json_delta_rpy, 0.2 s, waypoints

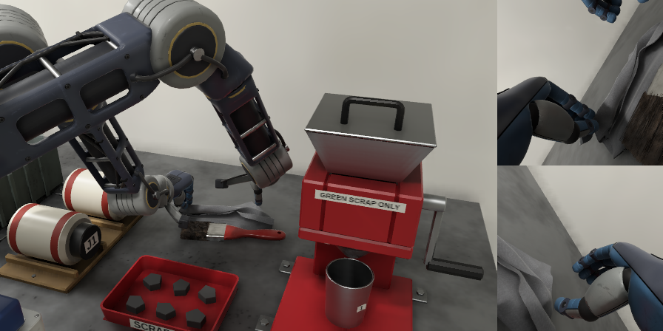R 812 -355 74, 28 6 -96, 91 29 28, 40, tips 13 13 104, 18 65 105, 3 65 105, -10 66 102. L 763 -202 50, 49 9 -87, -87 14 -48, 0, tips 13 -30 105, 18 -42 105, 3 -42 105, -11 -38 102. Camera -31 -596 580, 85 27 -45, 30 -95 1

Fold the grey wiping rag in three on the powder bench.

{"right": {"position": {"x": 7.6, "y": 0.9, "z": 11.3}, "rotation": {"roll": -1.1, "pitch": 5.5, "yaw": -0.1}, "grip": 0.50, "thumb": {"thumb_x": 0.1, "thumb_y": -1.0, "thumb_z": 0.4}, "index": {"index_x": 0.0, "index_y": 0.1, "index_z": 0.0}, "middle": {"middle_x": 0.0, "middle_y": -0.1, "middle_z": -0.5}, "ring": {"ring_x": 0.1, "ring_y": 0.3, "ring_z": -0.2}}, "left": {"position": {"x": 0.0, "y": -0.1, "z": 0.0}, "thumb": {"thumb_x": 1.0, "thumb_y": -13.0, "thumb_z": -4.6}, "index": {"index_x": -0.8, "index_y": 7.1, "index_z": -2.7}, "middle": {"middle_x": 0.6, "middle_y": 3.0, "middle_z": -1.6}, "ring": {"ring_x": 0.0, "ring_y": -0.8, "ring_z": 0.0}}}
